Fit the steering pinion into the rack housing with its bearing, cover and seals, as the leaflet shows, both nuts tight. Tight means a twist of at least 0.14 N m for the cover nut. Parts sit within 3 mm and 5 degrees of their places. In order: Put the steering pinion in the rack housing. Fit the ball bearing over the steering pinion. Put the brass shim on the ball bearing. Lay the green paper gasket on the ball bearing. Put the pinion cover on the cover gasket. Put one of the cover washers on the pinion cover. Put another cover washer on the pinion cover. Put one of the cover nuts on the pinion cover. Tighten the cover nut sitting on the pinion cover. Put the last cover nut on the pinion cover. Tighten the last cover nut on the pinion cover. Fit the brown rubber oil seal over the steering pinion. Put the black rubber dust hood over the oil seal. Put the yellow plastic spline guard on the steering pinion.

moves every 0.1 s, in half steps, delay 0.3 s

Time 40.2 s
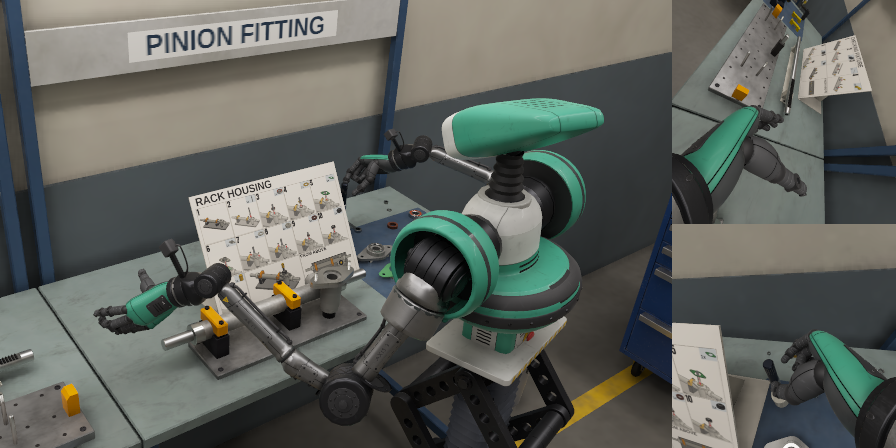C529 R533730712444575465448500585019t515524624i515571625m506544574r490540566l479539560e654715685 L416724564436530571557456570096t515512623i521394624m504394625r487393622l472396602e531742521

Rr500500501
Rt500489502
Rt500496501
Ri500501500
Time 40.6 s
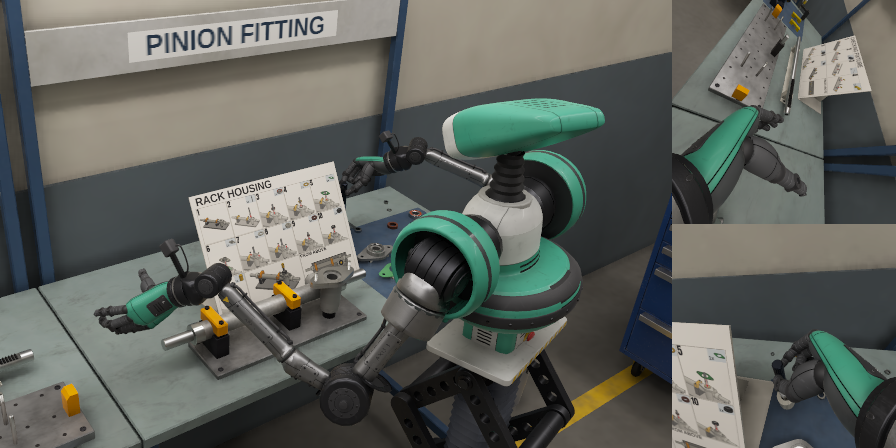C529 R531730710443575466448500586005t516533622i516562624m506543573r490540565l479539558e651716685 L417723564436530571557456569096t515512623i521394624m504394625r487393622l472396602e531742521

Rt500501500i500499500
Ri500499500
hold
hold
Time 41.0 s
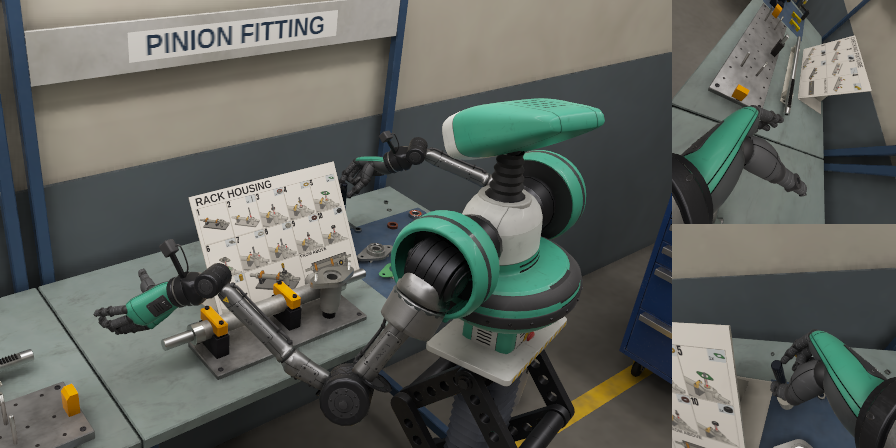C529 R531730710443575466448500586019t515523625i515570625m506543574r490540566l479539559e652716685 L417723564436530571557456569096t515512623i521394624m504394625r487393622l472396602e531742521

hold
hold
hold
Rt500505500i500496500
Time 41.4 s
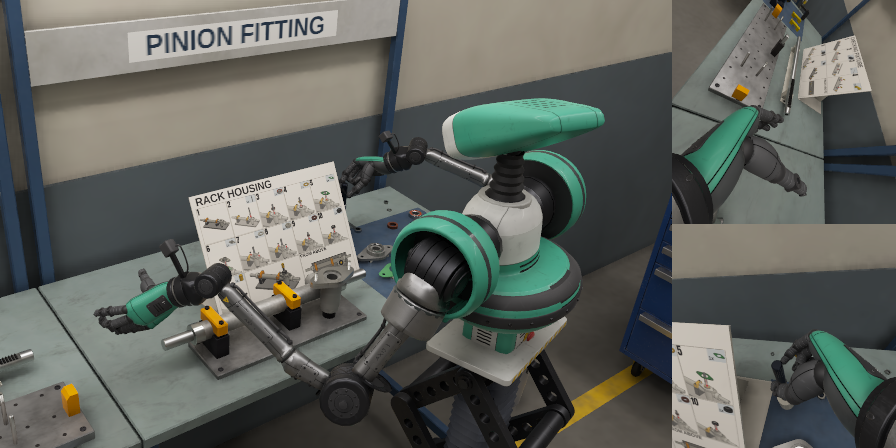C529 R531730710443575466448500586018t515523624i515570625m506543574r490540566l479539559e652716685 L417723564436530571557456569096t515512623i521394624m504394625r487393622l472396602e531742521

hold
Rt500505500i500496500
Rt500505500i500495500
Rt500504500
Rt500504500i500495500
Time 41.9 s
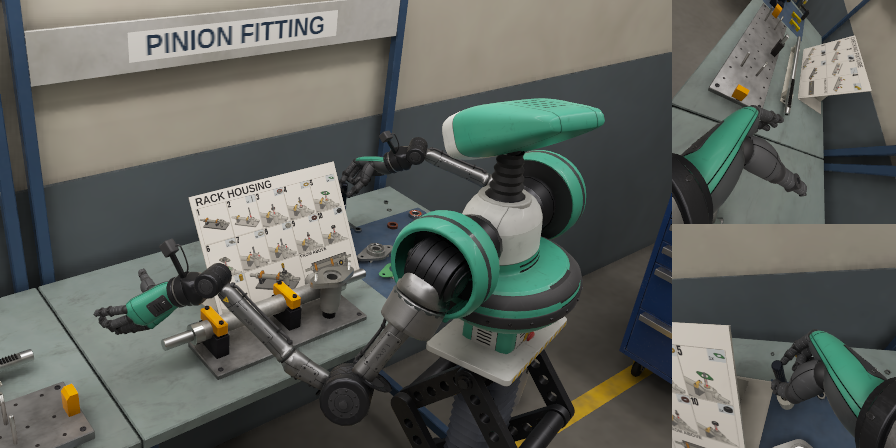C529 R531730710443575466448500586014t515527624i515567625m506543574r490540566l479539559e652716685 L417723564436530571557456569096t515512623i521394624m504394625r487393622l472396602e531742521

Rt499504500i500495500
Rt499505500i500495500
Rt500504499i500496499
Rt501510496i501491496m500500498r500500498l500500498
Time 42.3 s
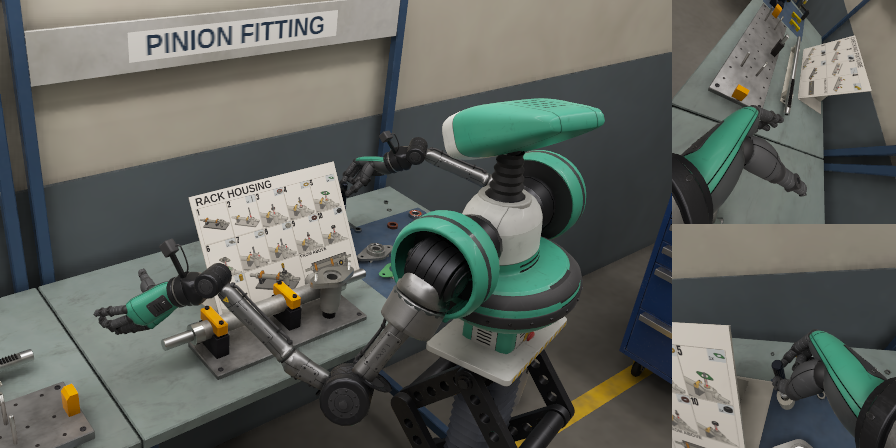C529 R531730710443575466448500586007t515531625i515563625m506543574r490540566l479539559e652716685 L417723564436530571557456569096t515512623i521394624m504394625r487393622l472396602e531742521

Rt502516494i503485494m500500497r500500497l501500497
Rt502517494i503484494
Rm500500497r500500497l501501497
Rm500500497r500500497
Rm500500497l500500498
Rm500500497r500500497l500500498
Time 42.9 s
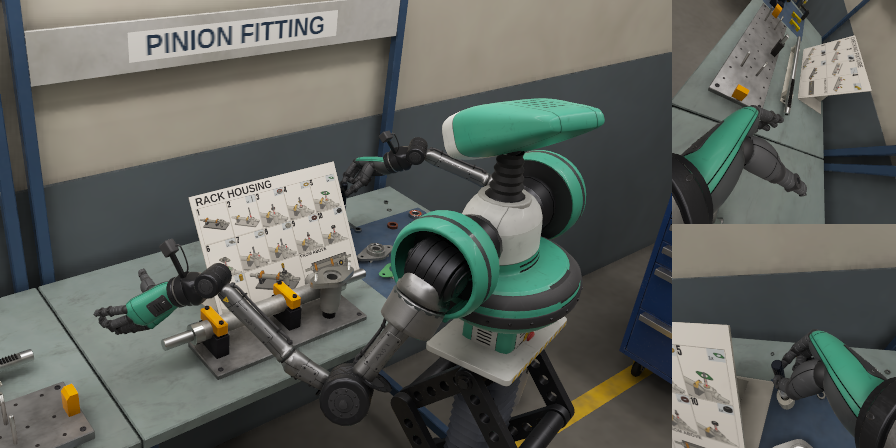C529 R531730710443575466448500586003t515534624i516560625m506544572r490540563l479539557e652716685 L417723564436530571557456570096t515512623i521394624m504394625r487393622l472396602e531742521

hold
Rt502513496i502487496m500500498
Rt501505499i501495499m500500501r500500501
Rt500499500i500501500l500500501
Rt500499500
Rt500498500i500502500
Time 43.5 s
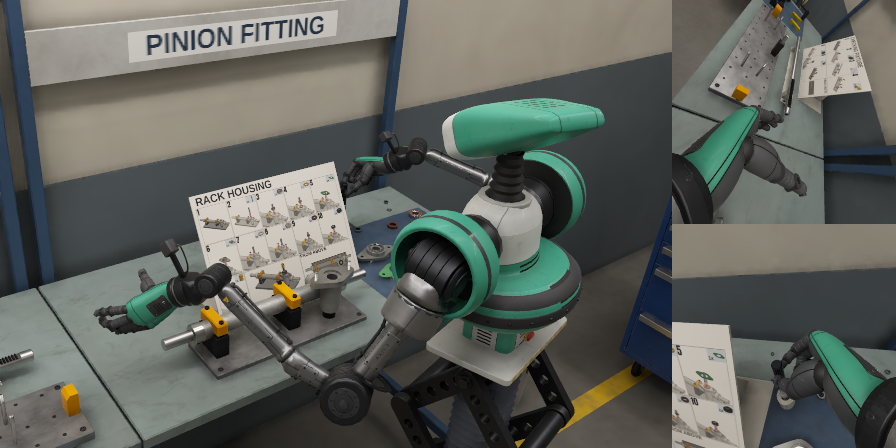C529 R531730710443575466448500586004t515533624i516560626m506544568r490540560l479540553e652716685 L417723564436530571557456569096t515512623i521394624m504394625r487393622l472396602e531742521

Rt500498500i500502500
Rt500495500i499505500m500500501r500500501l500500501
Rt500491500i499509500m500500502r500500502l500500502
Rm500499503l500500503
Rm500499503r500500502
Rm500500502r500500502
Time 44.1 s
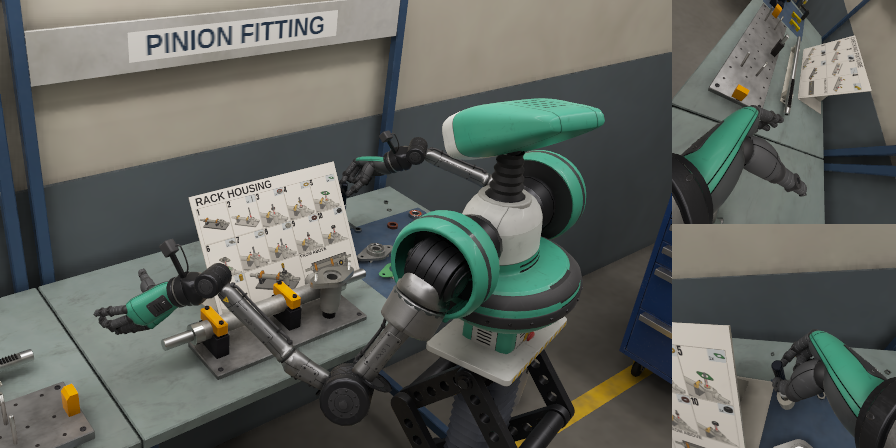C529 R531730710443575466448500586011t515528624i516565625m506544569r490540561l478540555e652716685 L417723564436530571557456569096t515512623i521394624m504394625r487393622l472396602e531742521

Rm500500502r500500502l500500502
Rr500500502
Rm500500502r500500502
Rl501499501
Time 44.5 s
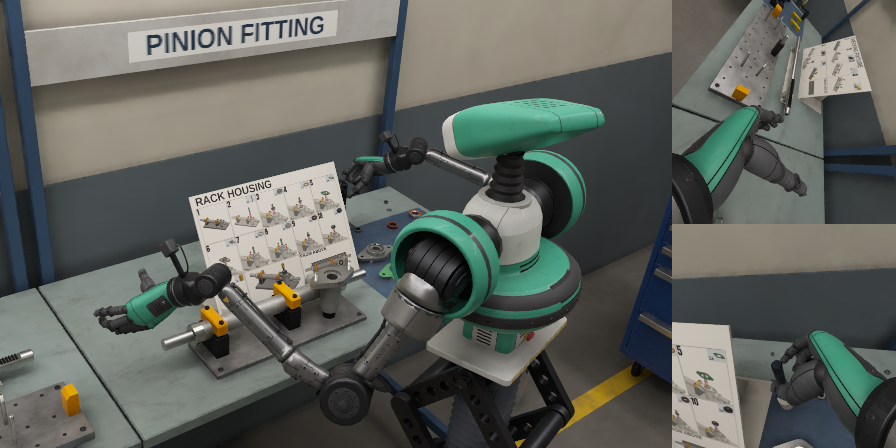C529 R531730710443575466448500586020t515522624i515571626m506543572r490540564l478540557e652716685 L417723564436530571557456569096t515512623i521394624m504394625r487393622l472396602e531742521

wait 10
R499498497t500502500i500498500
Rt501510498i501490498m500500498r500501499l500500499
Rt500504499i500496499m500501500r499500500l499500500
Rt500499500i499501500l500500501
